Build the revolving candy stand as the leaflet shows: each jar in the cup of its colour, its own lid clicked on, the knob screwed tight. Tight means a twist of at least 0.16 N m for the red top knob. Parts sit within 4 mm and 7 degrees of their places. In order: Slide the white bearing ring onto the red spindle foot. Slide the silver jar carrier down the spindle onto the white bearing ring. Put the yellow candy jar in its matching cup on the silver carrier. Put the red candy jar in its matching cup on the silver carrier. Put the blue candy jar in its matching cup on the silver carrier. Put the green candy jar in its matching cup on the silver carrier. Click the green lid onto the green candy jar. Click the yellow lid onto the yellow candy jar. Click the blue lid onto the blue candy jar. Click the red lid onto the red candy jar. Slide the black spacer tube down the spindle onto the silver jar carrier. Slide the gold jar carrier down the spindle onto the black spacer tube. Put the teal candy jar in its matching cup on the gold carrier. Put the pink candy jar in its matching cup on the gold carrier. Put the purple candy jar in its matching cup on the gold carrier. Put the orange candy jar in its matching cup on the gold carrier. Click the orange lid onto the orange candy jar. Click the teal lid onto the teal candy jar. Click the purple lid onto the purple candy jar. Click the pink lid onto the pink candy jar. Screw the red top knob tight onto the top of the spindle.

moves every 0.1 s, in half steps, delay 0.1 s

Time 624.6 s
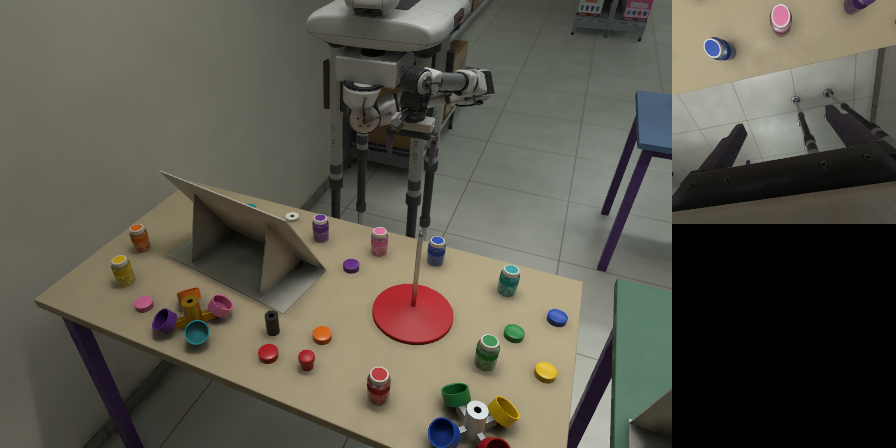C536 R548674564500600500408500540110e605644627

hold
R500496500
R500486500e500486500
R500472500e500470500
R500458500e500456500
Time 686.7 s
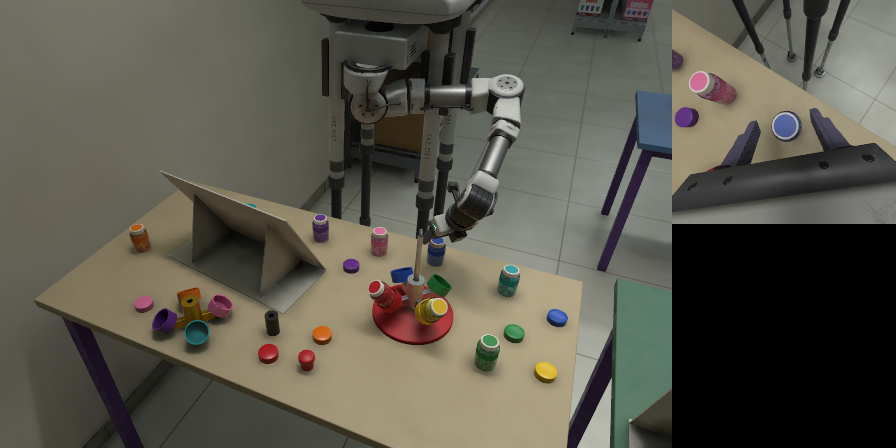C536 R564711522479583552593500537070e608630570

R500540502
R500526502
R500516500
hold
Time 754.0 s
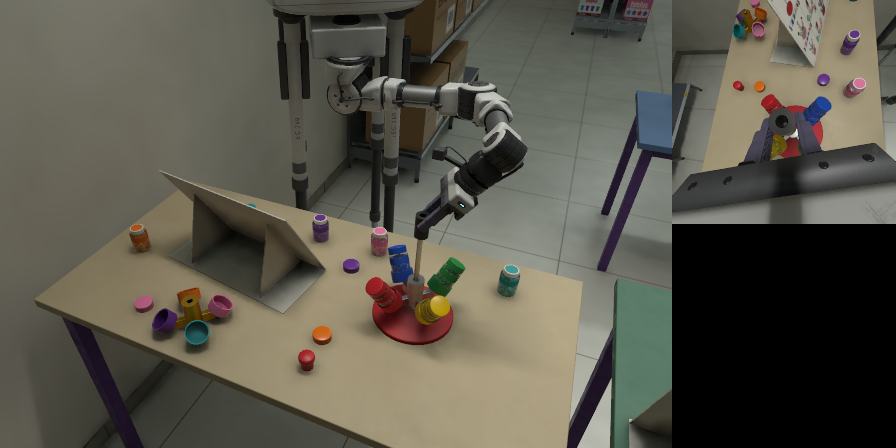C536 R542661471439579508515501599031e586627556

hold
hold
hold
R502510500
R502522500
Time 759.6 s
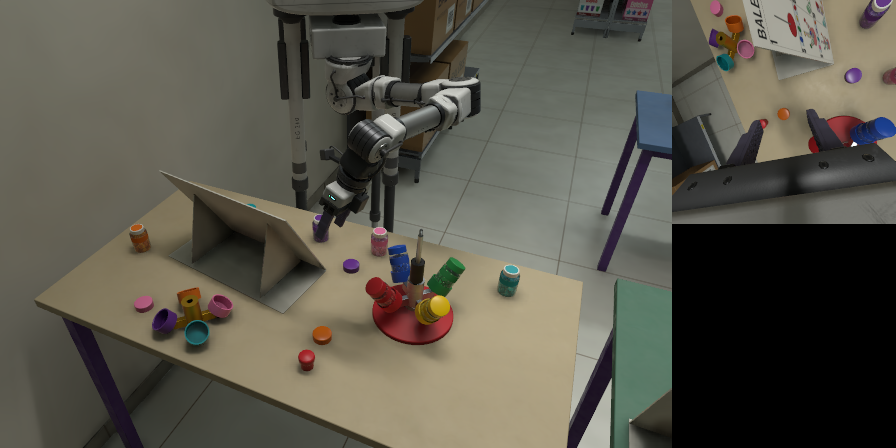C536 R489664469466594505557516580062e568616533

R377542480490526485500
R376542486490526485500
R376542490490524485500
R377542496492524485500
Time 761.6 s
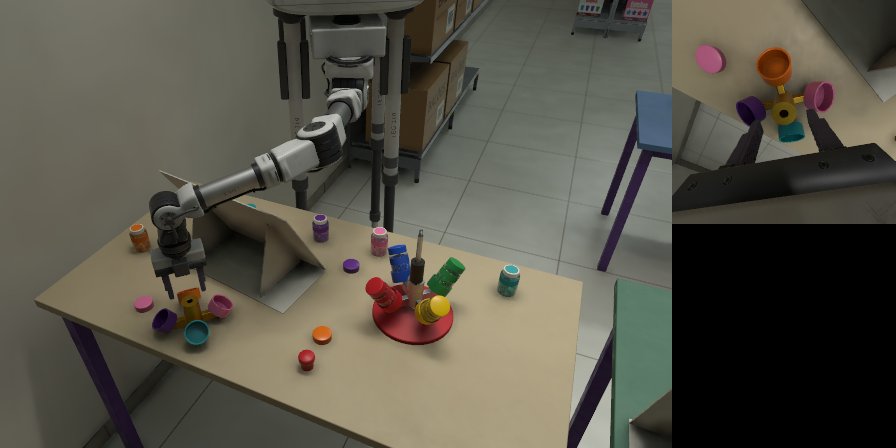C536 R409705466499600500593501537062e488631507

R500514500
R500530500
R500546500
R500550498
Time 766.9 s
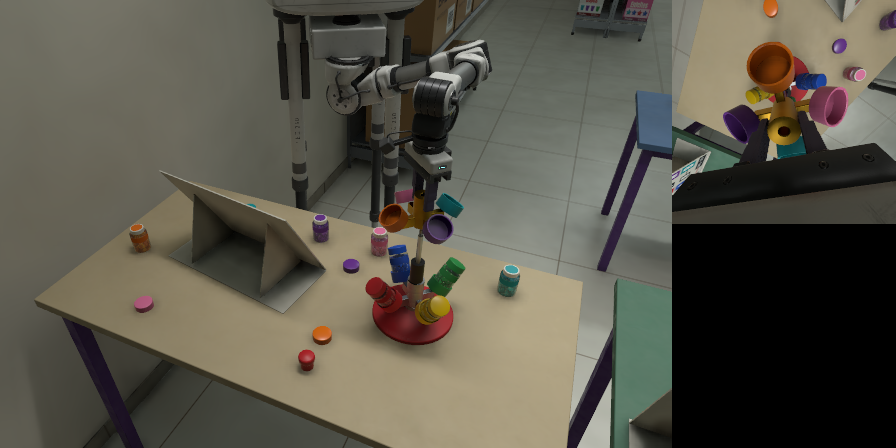C536 R542647471500600499465501594038e578600554

hold
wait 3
R500500500
R500504500
R500508500
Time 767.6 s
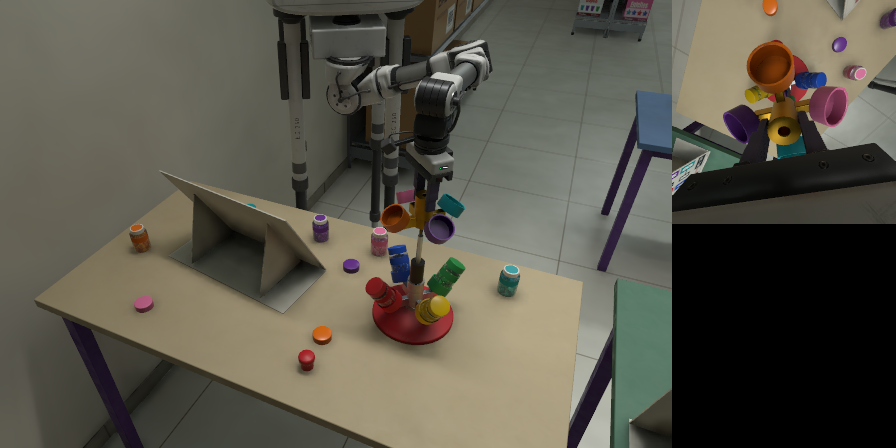C536 R543648471500600499465501594038e578601554

R500510502
R498510502
R498510500
R500508500
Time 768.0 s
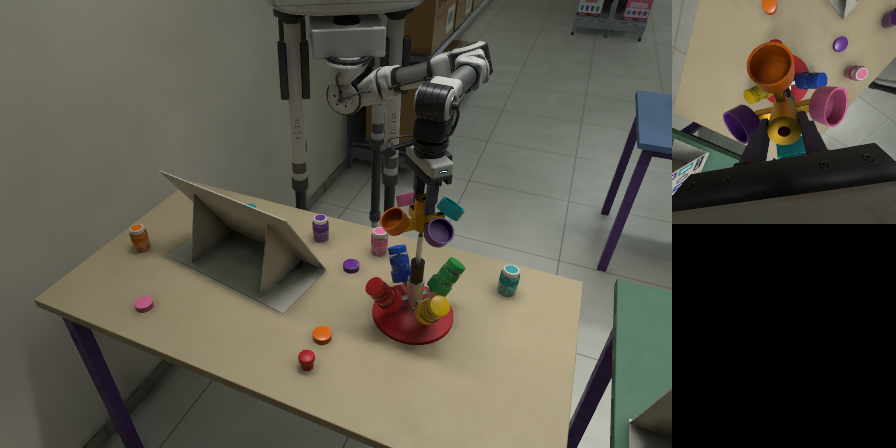C536 R543650471500600499465500594038e579601554

R500508500
R500506502
R500506500
R500506500
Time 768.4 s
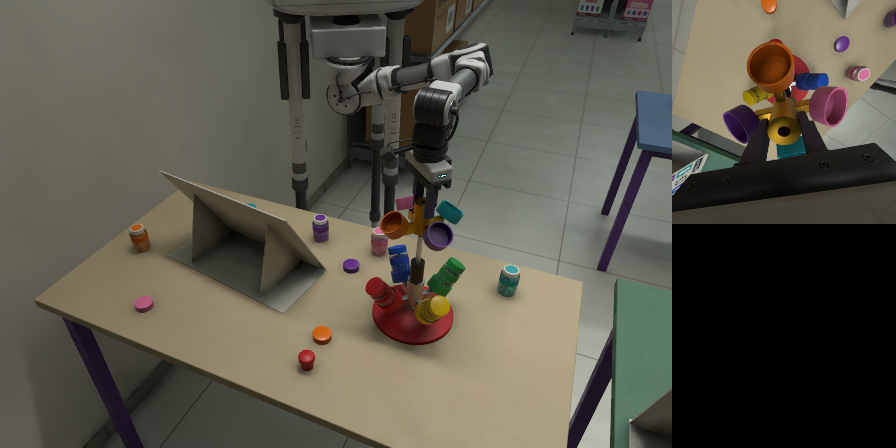C536 R543652471500600499465501594038e579602554

R500508500
R500508502
R500508502e504510500
R500508502
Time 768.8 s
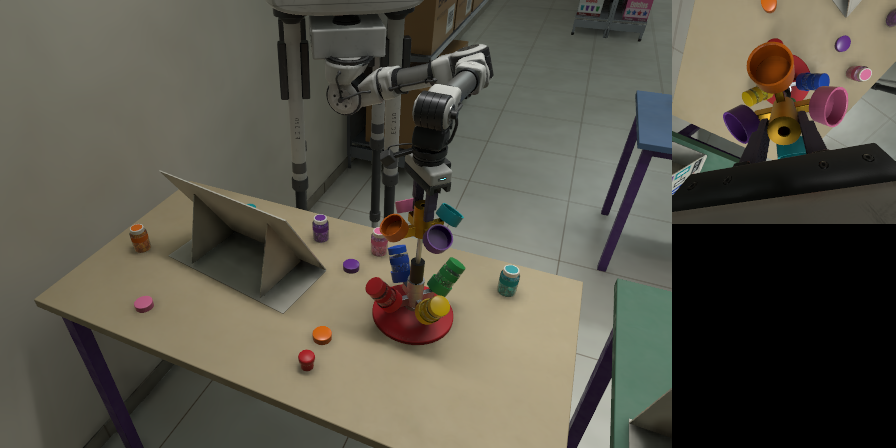C536 R543654471500600499465501594038e579603554

R500508500
R500506500
R500504500
hold
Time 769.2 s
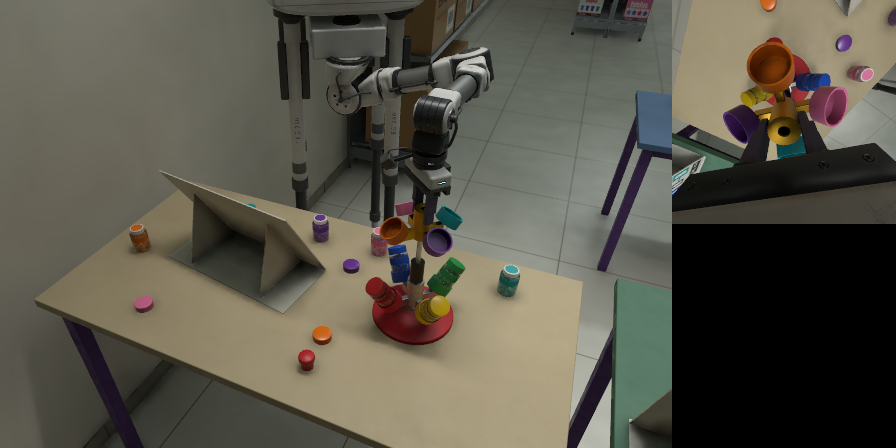C536 R543656471500600499465501594038e580605554

hold
hold
R498506500
R498516502
R500530502
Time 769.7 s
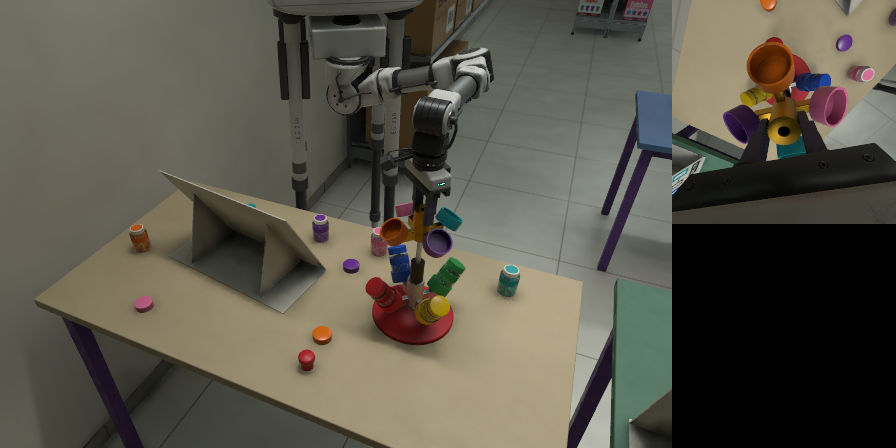C536 R543658471500600499465501594038e580606554

R502536500
R502542500
R502544500
R500540502
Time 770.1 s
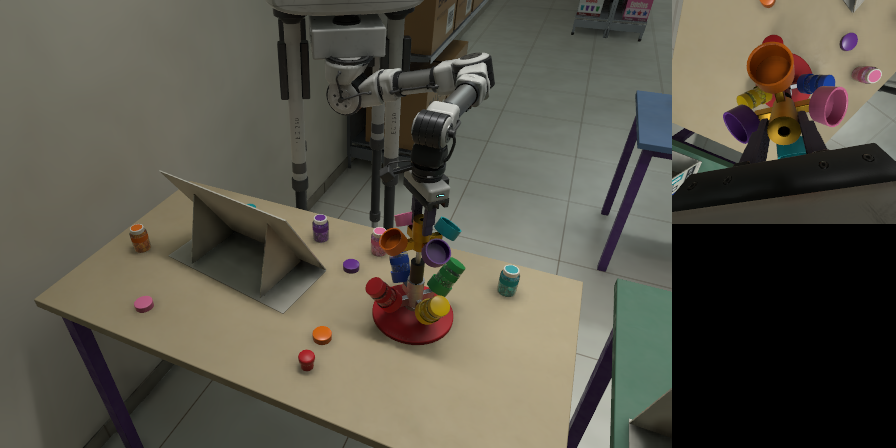C536 R543666471500600499465501594038e581610554

R500532502
R500524502
R500516502
R500512502
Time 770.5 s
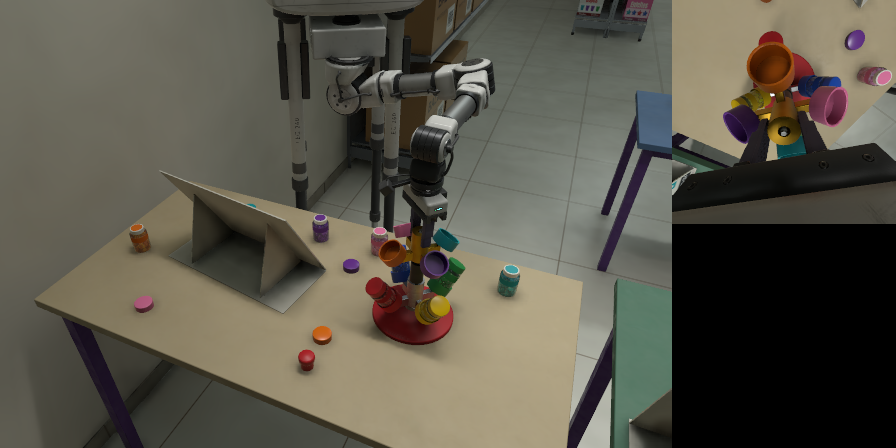C536 R543672471500600499465501594038e582612553

R500508502
hold
hold
hold
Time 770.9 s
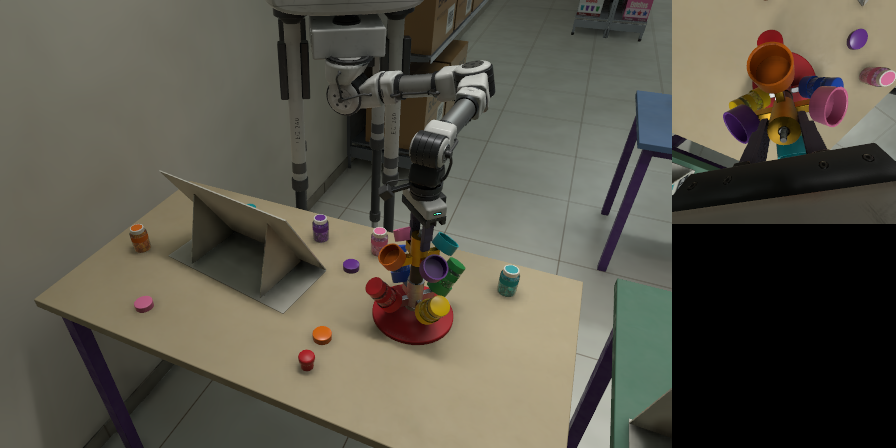C536 R543674471500600499465501594038e582613553

R500500502500500500516
hold
hold
hold
hold
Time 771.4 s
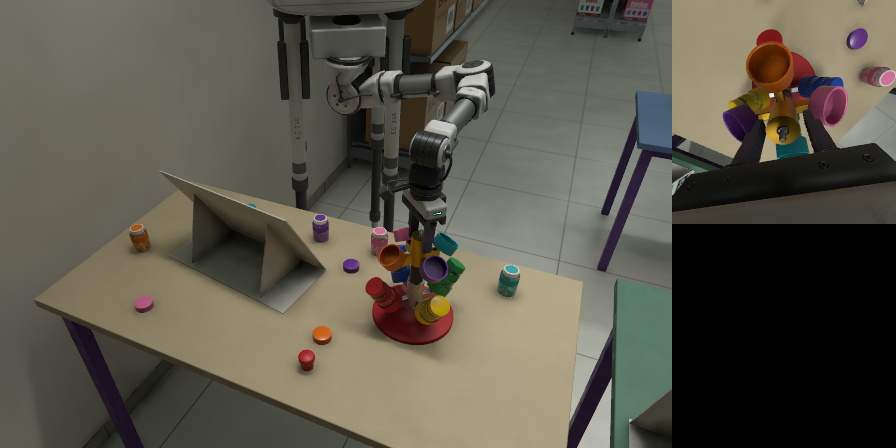C536 R543674472500600499465501594054e582613553

hold
R500488498
R500468498
R500448498
R498434500
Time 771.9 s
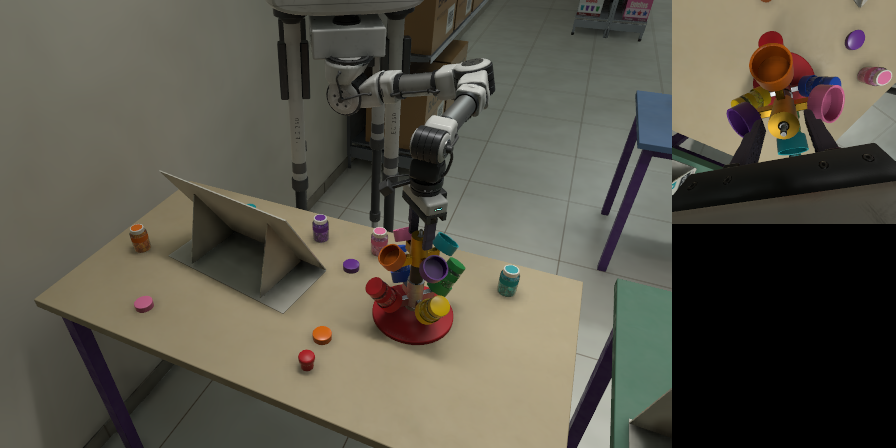C536 R543670471500600499465501594054e582611553

R504440502
R517462504
R542492513
R571518524e527520539
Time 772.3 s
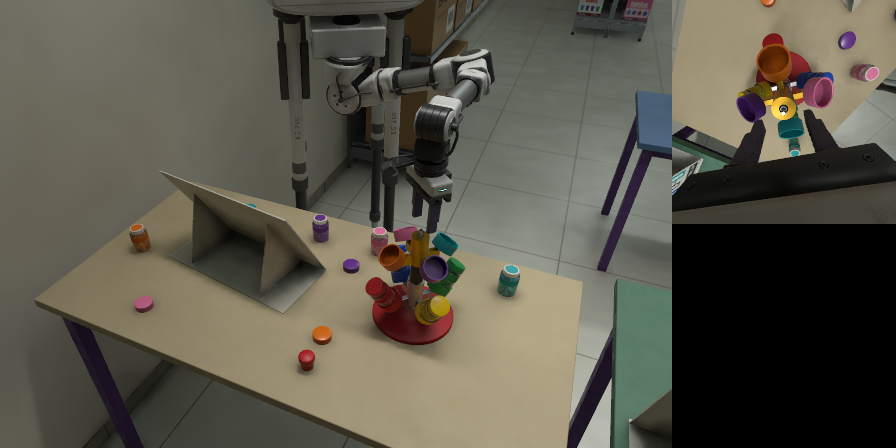C536 R545660472500600499465501594054e581606555

R594536531500498500515
R605544534
R609550536
R611556537
